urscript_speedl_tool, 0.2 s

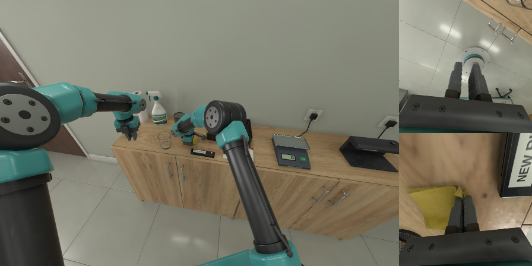R -65 695 713, 2 99 12, -16 12 -98, 3. L -330 491 553, 1 100 -1, 100 -1 10, 15. Camera 711, 0 65 76, 100 0 0

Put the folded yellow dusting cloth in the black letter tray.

speedl(in_tool([0.004, -0.011, -0.046, 0.00, 0.00, 0.00]), a=5) # right
rq_move(255) # right
speedl(in_tool([0.000, 0.000, 0.000, 0.00, 0.00, 0.00]), a=5) # left
rq_move(214) # left
